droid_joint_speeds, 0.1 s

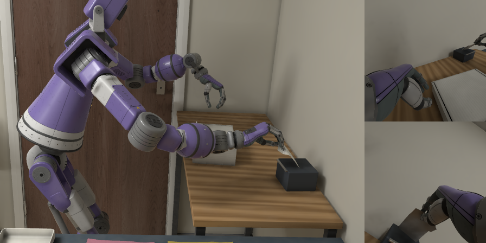R joints 68 48 -67 81 -58 -38 124, 698 -280 158, 87 -2 -50, 50 -1 87, 0, tips 15 42 124, 22 53 125, 4 52 126, -11 49 120. L joints 60 39 -27 98 60 -72 29, 562 159 155, -6 -42 -91, -99 15 0, 22, tips 15 -28 124, 21 -65 125, 4 -66 126, -12 -66 122. Torso joints 475. Base. Camera 111 -1710 748, 16 93 -33, 99 -15 6

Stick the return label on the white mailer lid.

[0.02, 0.12, 0.02, 0.39, 0.38, -0.13, -0.41, 1.00, 0.000, 0.000, 0.000, 0.000, 0.000, 0.000, 0.000, 0.000, 0.000, 0.000, 0.000, 0.000, 0.00, 0.00, 0.00, 0.00, 0.00, 0.00, 0.00, 0.77, 0.000, 0.000, 0.000, 0.000, 0.000, 0.000, 0.000, 0.000, 0.000, 0.000, 0.000, 0.000, 0.000, 0.000, 0.000, 0.00]
